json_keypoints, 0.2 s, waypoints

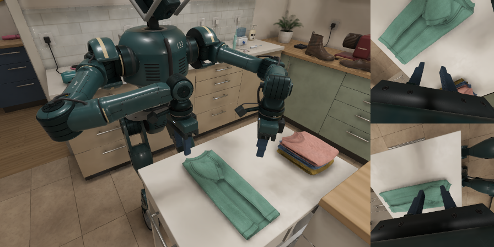R 395 -90 961, 5 2 -100, -100 -1 -5, 40. L 531 116 964, 2 -3 -100, -66 75 -3, 40. Base. Camera 827 -346 1402, -70 43 -57, 52 85 0
{"right": {"points": [388.9, -92.5, 1080.4, 424.4, -89.5, 962.0, 364.8, -90.3, 959.1]}, "left": {"points": [528.0, 119.2, 1083.5, 510.8, 138.3, 962.5, 550.4, 93.9, 964.5]}, "base": [0.0, 0.0, 0.000]}

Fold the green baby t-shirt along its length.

{"right": {"points": [386.7, -92.6, 1072.4, 421.8, -87.9, 953.9, 362.3, -89.4, 951.2]}, "left": {"points": [511.0, 130.5, 1087.5, 486.9, 139.2, 966.5, 539.9, 112.0, 968.7]}, "base": [0.0, 0.0, 0.001]}
